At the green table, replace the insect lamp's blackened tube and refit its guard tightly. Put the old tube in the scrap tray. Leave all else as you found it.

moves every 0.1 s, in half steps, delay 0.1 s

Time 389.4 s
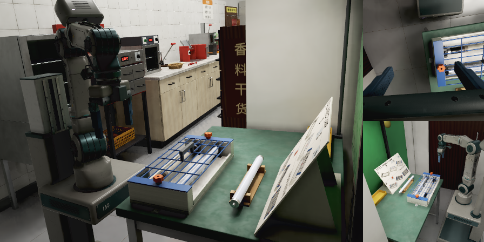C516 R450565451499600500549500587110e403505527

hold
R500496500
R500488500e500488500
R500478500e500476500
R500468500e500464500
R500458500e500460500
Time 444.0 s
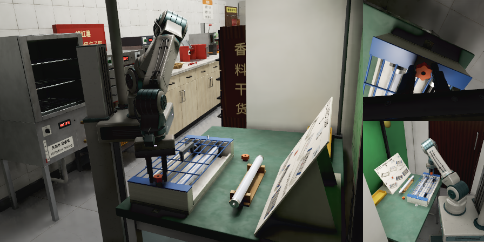C516 R475607455500600500400500499028e491499527

R500500500500456500500
R500500500500408500500
R499500502499384502490
R499500502499380502500
R499500502499378502500e453482493
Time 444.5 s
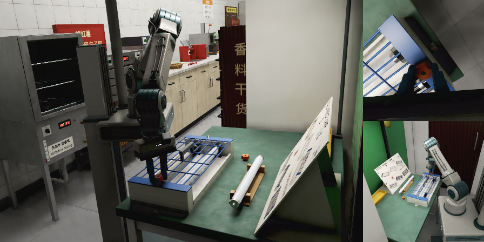C516 R475607455500600500428500431028e484496526

R500500500499378502500
R500498500499380502500
R500498500499380502500
R498498499499380502500
R498498499500380500500
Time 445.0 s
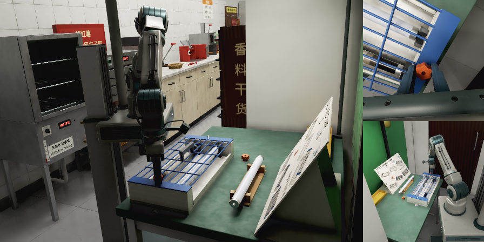C516 R475607455500600500530500404028e473492524

R498498499500380500500
R500498500499378502500
R500498500499378502500e454496491
R500498500500380500500
R500498500502380501500
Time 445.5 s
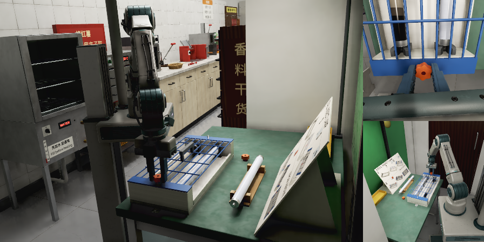C516 R475607455500600500599500483028e462491522

R498498499501380503500
R498498499501380503500
R498498499501380503500
R500498500501380503500
R500498500499380502500e458510492
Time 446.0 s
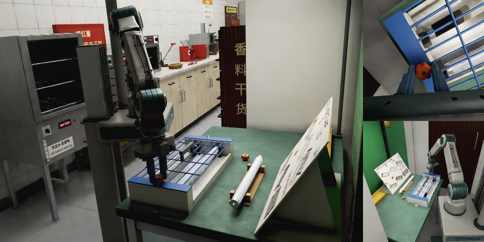C516 R475606455500600500560500580028e452493520

R500498500499378502500
R500498500499378502500
R500498500499380502500
R500498500501380503500
R500498500502380501500
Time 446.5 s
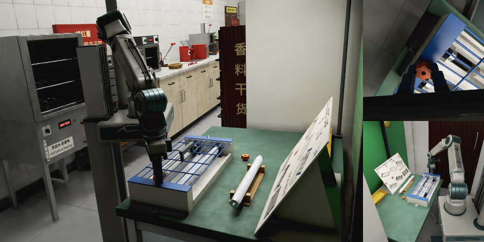C516 R475606454500600500456500590028e441496518

R500498500502380501500e457522490
R500498500502380501500
R499498502502380501500
R499500502502378501500
R499500502502386501500
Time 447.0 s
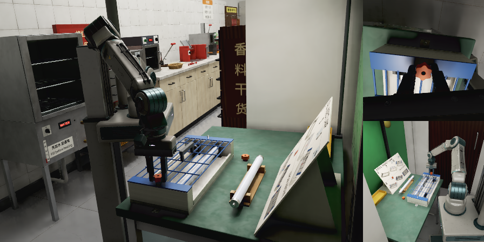C516 R476606454500600499400500501028e431501516

R499498502501428503500
hold
R499500502501496503500
hold
hold
R499500502501518503516
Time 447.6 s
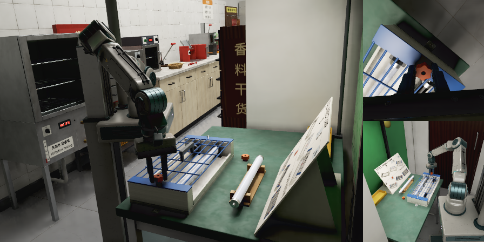C516 R476606454501600500405501470028e429503516

R499500502501540503500e508496501
R499500502501574503500
R500500500500604500500
R500498500498620499500
R500498500498622499500
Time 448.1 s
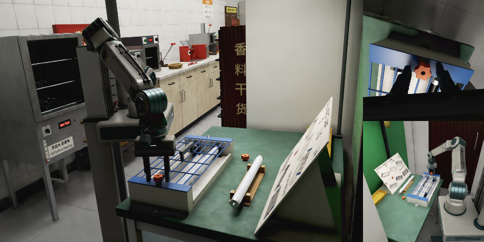C516 R475606455500600500405500530044e435499517

R500498500500622500500
R500500500500624500500
R500500500498624499500e536484507
R500498500498622499500
R500500500500622500500
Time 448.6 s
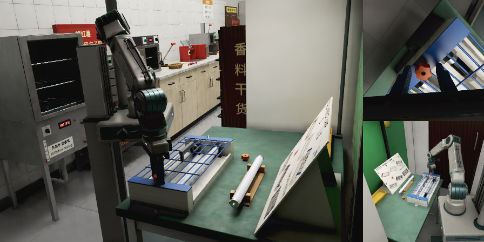C516 R475606455500600500485500599044e445494519

R500500500500622500500
R500500500498622499500
R499498502498622499500
R500498500500622500500e536494507
R500500500501622498500
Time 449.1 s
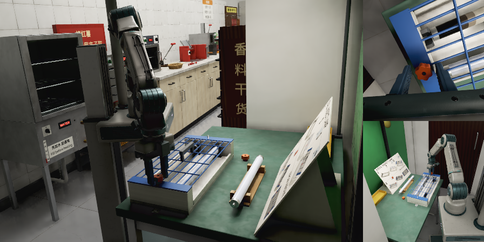C516 R475606455500600500582500557044e456492521

R500502500501622498500
R500500500500622500500
R502498501500622500500
R500500500498622499500
R500500500498622499500
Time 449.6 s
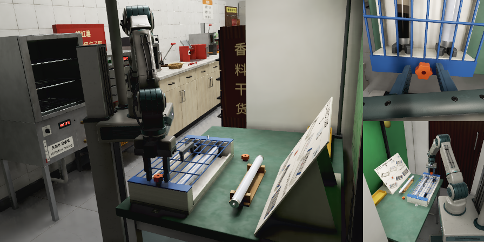C516 R475606455500600500587500451044e467491523

R500500500500622500500
R500500500501622498500e534506507
R500500500501622498500
R499500502500622500500
R502500501500622500500
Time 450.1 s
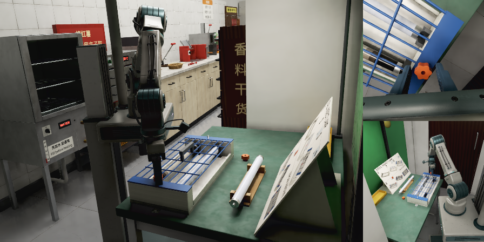C516 R475606455500600501494501400044e477493525

R502502501500622500500
R500502500500622500500
R500500500500622500500e536512507
R500500500500616500500
R499500502500590500500
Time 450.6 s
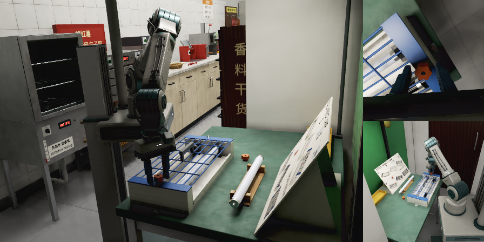C516 R475607455500600500408500461044e488497527

R502500501500560500477
R500500500500532500500
R500500500498506499500
R500500500498456499500
R500498500500408500500
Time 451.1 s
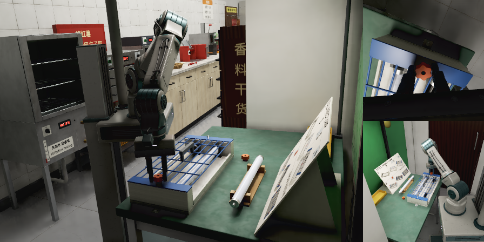C516 R475607455500600500400500495028e489498527

R500498500500384500500
R500498500500378500490
R500498500500378500500
R500498500499380502500e455484493
R500498500499380502500
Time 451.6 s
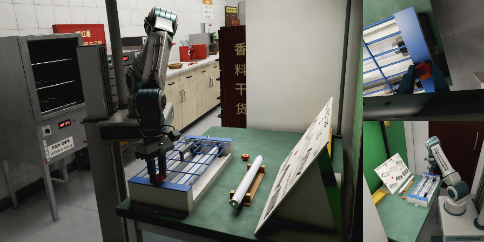C516 R475607455500600500455500411028e479494525

R500496500499380502500
R500496500499380502500
R500496500500380500500
R500496500500380500500
R500496500499378502500
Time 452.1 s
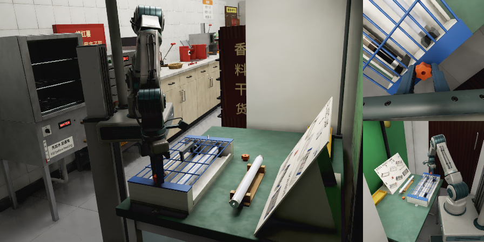C516 R475607455500600500559500419028e469492524

R500496500499378502500e455496493
R499494502500380500500
R499494502502380501500
R499494502501380503500
R499494502501380503500
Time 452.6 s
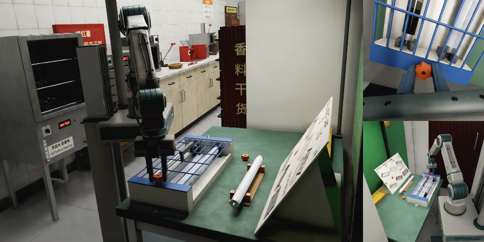C516 R475606454500600500599500516028e458491522

R499494502501380503500
R499494502501380503500e456506492
R499494502499380502500
R497494501500380500500
R497494501502378501500
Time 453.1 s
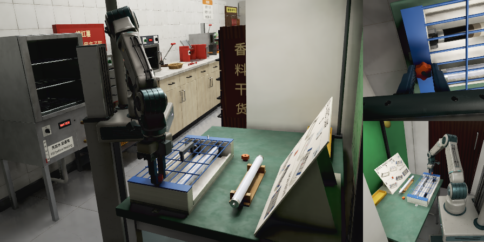C516 R475606455500600500531500595028e447494519

R499494502501378503500
R499494502501380503500
R500494500502380501500
R500494500502380501500e458520492
R500494500502380501500
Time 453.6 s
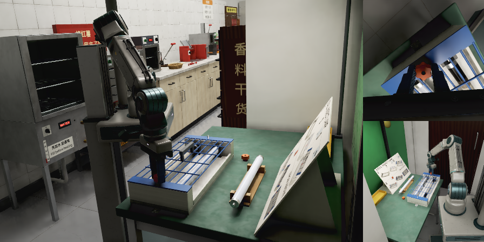C516 R476606455500600500429500570028e437498517

R500494500502380501500
R500494500502380501500
R500494500502386501500
R500494500502428501500
R500494500500472500500
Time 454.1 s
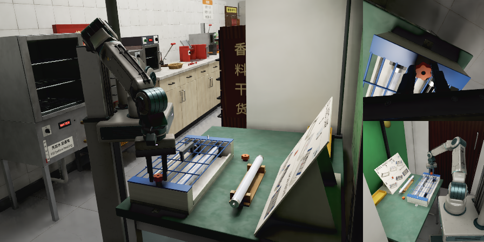C516 R475606455500600500402500481028e430502516

hold
hold
R500496500500518500516e500500500
R499500502500542500500
R499502502500576500500
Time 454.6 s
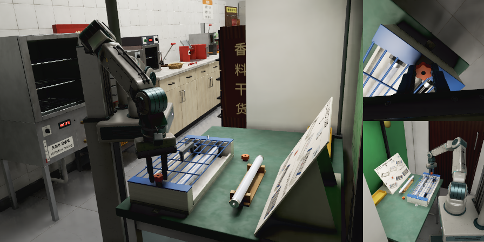C516 R475605454500600500404500473037e429503516

R501504503500604500500
R502500501498620499500
R499500502498622499500
R499500502500622500500e533482509
R500500500500622500500
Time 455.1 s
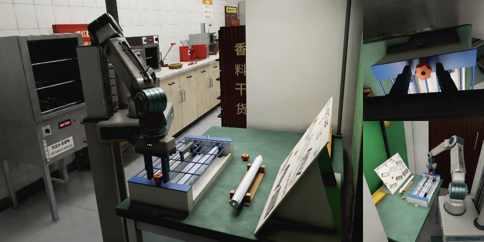C516 R475606455500600500427500568044e439497518

R500500500498624499500
R500498500498624499500
R500498500500622500500
R500498500500622500500
R500500500500622500500e536490507
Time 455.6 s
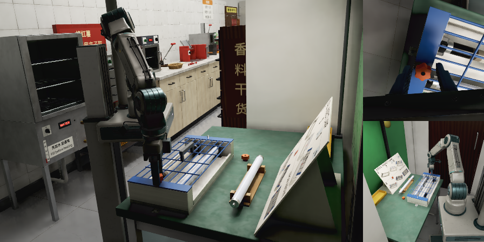C516 R475606455500600500529500596044e450493520

R500500500498622499500
R500500500498622499500
R500500500500622500500
R500498500501622498500
R500500500499622497500
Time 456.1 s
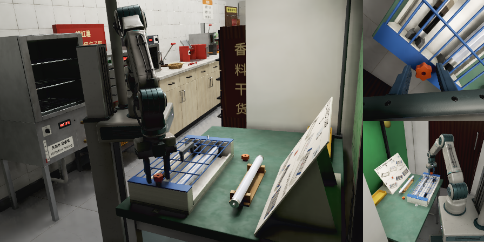C516 R475606455500600500596500526044e458491522

R499500502498622499500e536500507
R502500501500622500500
R500500500501622498500
R500500500501622498500
R500500500500622500500
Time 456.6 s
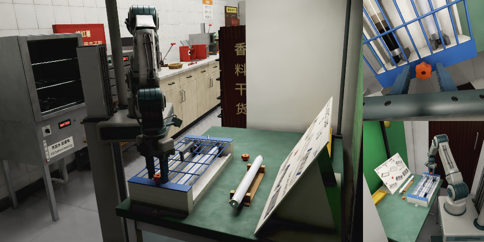C516 R475606455500600500557500418044e471492524

R500500500500622500500
R502500501500622500500
R500500500500622500500
R500500500500622500500e534510507
R500500500500622500500
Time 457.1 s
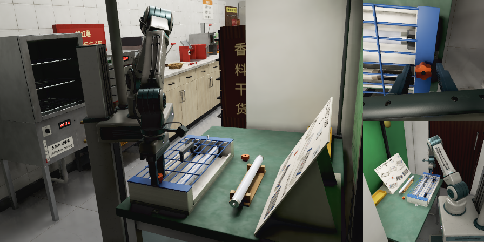C516 R475606455500600500451500413044e482495526

R497500501498622499500
R502500501498616499500
R502500501501590498500
R500500500501560498476
R498502499500532500500
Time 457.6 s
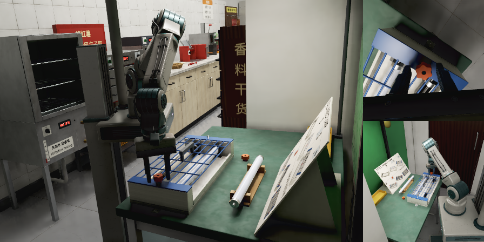C516 R475606455500600500401500485044e489498527

R500500500500506500500
R500500500499458502500
R500498500499412502500
R500498500500388500500
R500498500499384502490
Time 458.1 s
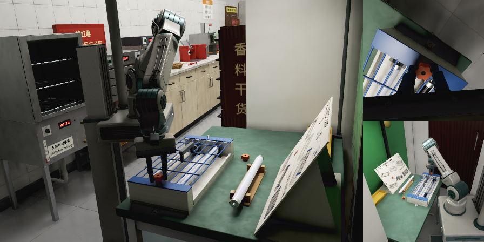C516 R475606455500600500409500459028e486496527

R500498500499384502500e460482493
R500498500499384502500
R500496500499384502500
R500496500499384502500
R500496500499384502500
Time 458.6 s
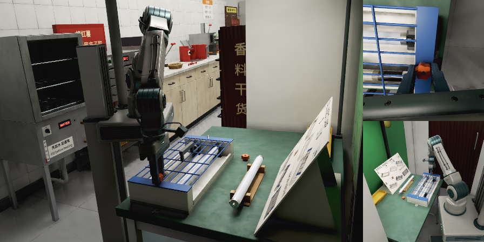C516 R475606455500600501491501400028e476493525

R500496500500386500500
R500496500500386500500e455492493
R500496500499384502500
R500496500500384500500
R500494500500384500500
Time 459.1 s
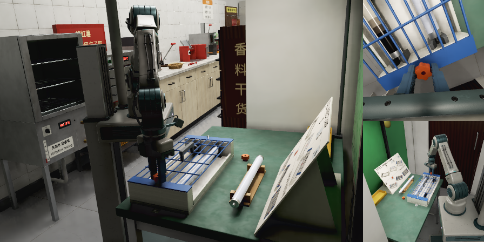C516 R475606455500600500582500443028e465491523

R500494500499384502500
R499494502499384502500
R499494502499386502500e458502492
R499494502499386502500
R499494502499384502500
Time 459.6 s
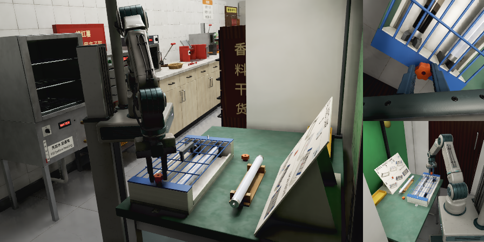C516 R475606455500600500590500543028e455492521

R499494502501384503500
R499494502501384503500
R499494502499384502500
R499494502500384500500
R499494502501384503500e458514492
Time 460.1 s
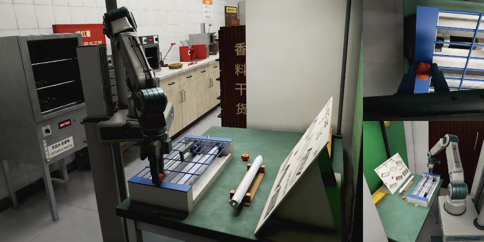C516 R475606455500600500507500600028e445494519

R499494502501386503500
R499494502502386501500
R499494502502384501500
R499492502502384501500
R499492502502384501500
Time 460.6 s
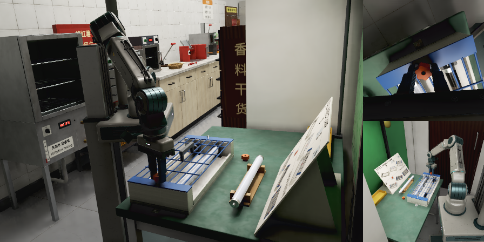C516 R475605454500600500417500555028e436498517

R500500500502392501500
R500504500502432501500
R501502503500474500500
hold
hold
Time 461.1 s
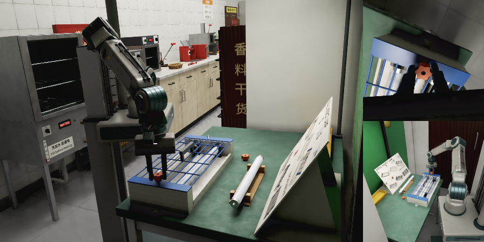C516 R476605455500600500400500496028e432501517

R499484502e492498503
R502470501500508500500e495490509
R515458495500542500500
R535458488500578500500
R566472474500596500500
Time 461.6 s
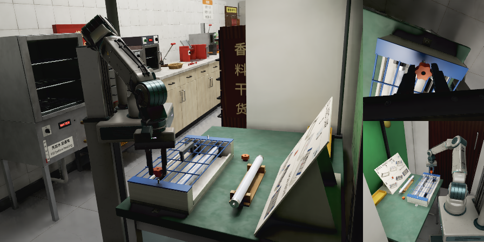C516 R476599454500600500400500508028e432499518

R591488460498600499500
R603500454498600499500
R605508455498602499500
R594530461498602499500
R578558466498600499500e578570475
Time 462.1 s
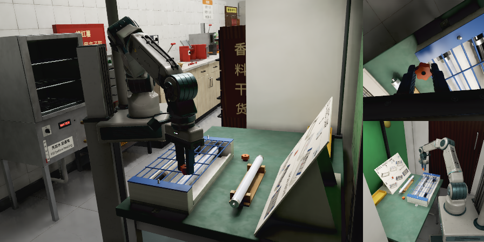C516 R501597444500600501453499588028e460507512

R550586476498600499500
R521602489498598499500
R506598496498586499500
R500584500498570499500
R498556499498540499500
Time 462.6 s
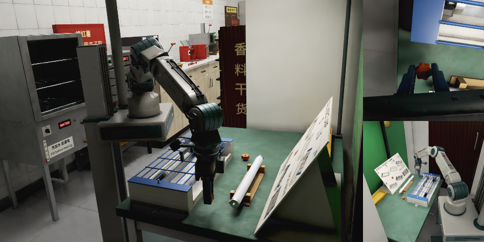C516 R510620439500600501535500594028e472522508

R500530500498514499500
R498512499500502500500
hold
hold
R498502499500500500516
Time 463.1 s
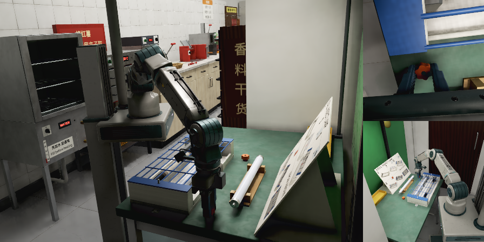C516 R510626440500600500546500589028e473525507

R498500499
hold
hold
R499498502
hold
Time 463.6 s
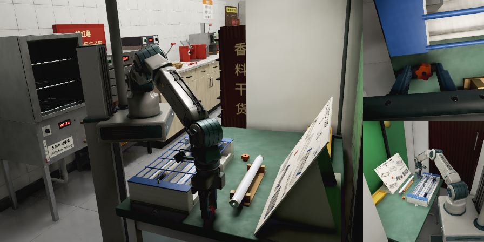C516 R510626440500600500546500589044e472524507

hold
hold
R502458501500488500500
R500416504500474500500
R498392510500460500500
R494400521500450500496
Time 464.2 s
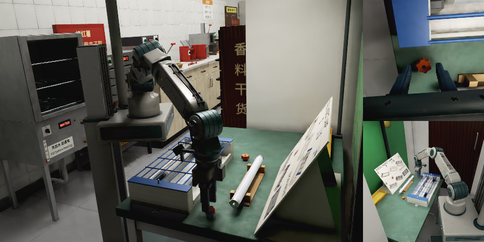C516 R510615440500600500535500594044e470515510

R491408533500444500500e462426526
R487414551502444501500e458424531
R482430568502444501500
R481450583502444501500
R479472595502444501500
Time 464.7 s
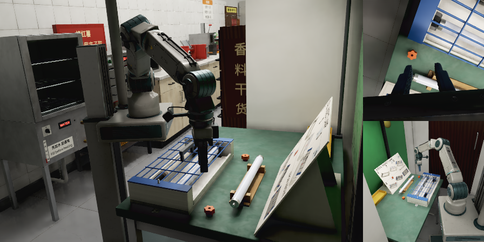C516 R507593452500600500485500599040e460495519

R477486598502444501500
R476494600502442501500
R476494600500442500500e460450547
R476494600500444500500e462454548
R476496600502444501500e469458548
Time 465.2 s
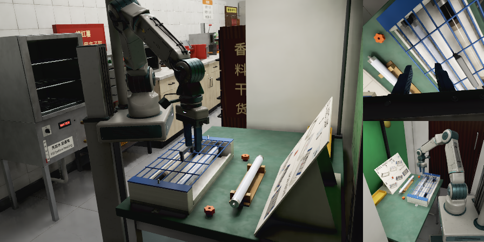C516 R502589476500600500441500581040e451482530

R476500600502444501500e473462548
R479506593502446501500e477468543
R485512561502462501500e486486520
R495516524502480501500
R501514503502492501500
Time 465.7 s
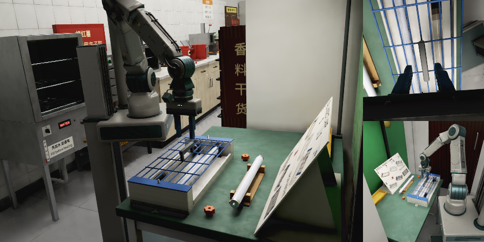C516 R496590500500600500410500544040e445473541

R500506500
hold
hold
R503530499500500500492
R504556500
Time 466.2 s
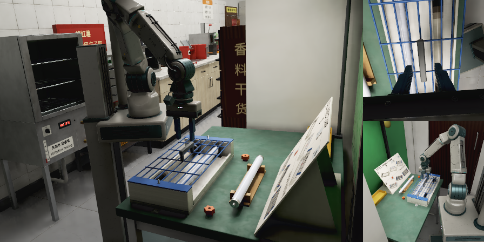C516 R497591500500600500409500542040e445474540

R502558501
R500538500500500500491
R500518500
R500508500
hold
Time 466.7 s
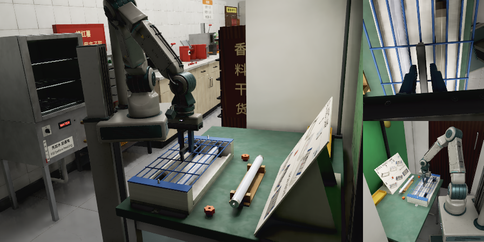C516 R497603500500600501409500542023e448479533

R500500500
hold
R500500500498500499477
R500500500
hold
